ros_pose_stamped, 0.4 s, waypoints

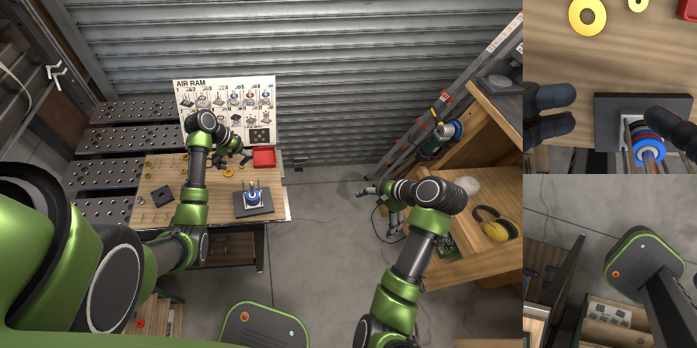R 501 -224 181, 0 0 -100, -71 -70 0, 126, tips 0 -75 146, 12 74 147, -12 74 147. L 572 272 135, 1 -1 -100, 39 -92 1, 46, tips 0 32 130, 12 -31 131, -12 -31 131. Base. Camera 102 21 859, 53 16 -83, 29 -96 0
right_pose: {position: {x: 0.5007, y: -0.2241, z: 0.1808}, orientation: {x: 0.923, y: -0.385, z: 0.000, w: 0.000}}
right_gripper: {position: 0.1261}
right_thumb: {thumb_x: 0.0000, thumb_y: -0.0749, thumb_z: 0.1456}
right_index: {index_x: 0.0115, index_y: 0.0737, index_z: 0.1467}
right_middle: {middle_x: -0.0115, middle_y: 0.0737, middle_z: 0.1467}
left_pose: {position: {x: 0.5716, y: 0.2723, z: 0.1347}, orientation: {x: 0.980, y: 0.200, z: 0.002, w: 0.007}}
left_gripper: {position: 0.0465}
left_thumb: {thumb_x: 0.0000, thumb_y: 0.0324, thumb_z: 0.1299}
left_index: {index_x: 0.0115, index_y: -0.0309, index_z: 0.1308}
left_middle: {middle_x: -0.0115, middle_y: -0.0313, middle_z: 0.1307}
base: {forward: 0.0000, left: 0.0000, turn_left: 0.000}

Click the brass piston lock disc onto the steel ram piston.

right_pose: {position: {x: 0.5005, y: -0.2240, z: 0.1809}, orientation: {x: 0.923, y: -0.385, z: -0.001, w: 0.001}}
right_index: {index_x: 0.0115, index_y: 0.0736, index_z: 0.1468}
right_middle: {middle_x: -0.0115, middle_y: 0.0736, middle_z: 0.1468}
left_pose: {position: {x: 0.6095, y: 0.3261, z: 0.0568}, orientation: {x: 0.985, y: 0.173, z: 0.000, w: 0.000}}
left_gripper: {position: 0.0464}
left_thumb: {thumb_x: 0.0000, thumb_y: 0.0325, thumb_z: 0.1299}
left_index: {index_x: 0.0115, index_y: -0.0318, index_z: 0.1308}
left_middle: {middle_x: -0.0115, middle_y: -0.0314, middle_z: 0.1306}
base: {forward: -0.0001, left: 0.0000, turn_left: 0.000}
